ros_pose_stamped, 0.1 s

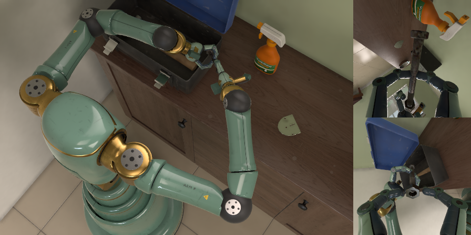R 402 -185 282, 52 67 -52, -23 -48 -85, 27, tips 0 -20 84, 0 19 85. L 434 -154 247, 38 -72 -58, 78 -9 62, 3, tips 0 9 84, 0 -5 84. Camera -65 -473 1337, 25 26 -93, 60 -80 -6
right_pose: {position: {x: 0.4019, y: -0.1855, z: 0.2819}, orientation: {x: -0.841, y: 0.233, z: -0.184, w: 0.452}}
right_gripper: {position: 0.0273}
right_thumb: {thumb_x: 0.0000, thumb_y: -0.0196, thumb_z: 0.0843}
right_index: {index_x: 0.0000, index_y: 0.0186, index_z: 0.0846}
left_pose: {position: {x: 0.4344, y: -0.1544, z: 0.2469}, orientation: {x: 0.736, y: 0.497, z: -0.048, w: 0.457}}
left_gripper: {position: 0.0027}
left_thumb: {thumb_x: 0.0000, thumb_y: 0.0091, thumb_z: 0.0841}
left_index: {index_x: 0.0000, index_y: -0.0046, index_z: 0.0844}

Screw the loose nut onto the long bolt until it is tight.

right_pose: {position: {x: 0.4020, y: -0.1858, z: 0.2820}, orientation: {x: -0.869, y: 0.076, z: -0.265, w: 0.411}}
right_gripper: {position: 0.0265}
right_index: {index_x: 0.0000, index_y: 0.0182, index_z: 0.0846}
left_pose: {position: {x: 0.4344, y: -0.1543, z: 0.2471}, orientation: {x: 0.736, y: 0.498, z: -0.048, w: 0.457}}
left_gripper: {position: 0.0000}
left_thumb: {thumb_x: 0.0000, thumb_y: -0.0046, thumb_z: 0.0750}
left_index: {index_x: 0.0000, index_y: 0.0169, index_z: 0.0615}
